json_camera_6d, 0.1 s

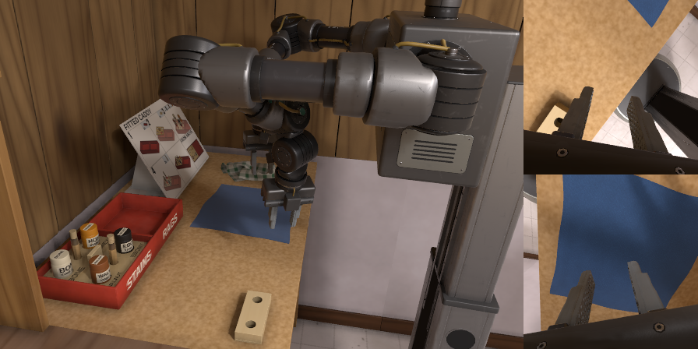R 1 -14 1270, -3 90 43, -97 8 -23, 40. L 49 111 1001, -9 77 63, 97 -7 22, 40. Base. Camera 683, 3 -91 -42
{"right": {"position": [0.001, -0.014, 1.270], "rotation": [0.239, 0.421, -0.875, -0.971, 0.076, -0.228], "gripper": 0.040}, "left": {"position": [0.049, 0.111, 1.001], "rotation": [-0.215, -0.632, 0.744, 0.972, -0.067, 0.224], "gripper": 0.040}, "base": [0.000, 0.000, 0.000]}

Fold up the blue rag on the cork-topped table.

{"right": {"position": [0.001, -0.015, 1.274], "rotation": [0.239, 0.417, -0.877, -0.971, 0.077, -0.228], "gripper": 0.040}, "left": {"position": [0.049, 0.110, 1.005], "rotation": [-0.216, -0.629, 0.747, 0.972, -0.068, 0.224], "gripper": 0.040}, "base": [0.021, -0.001, -0.091]}
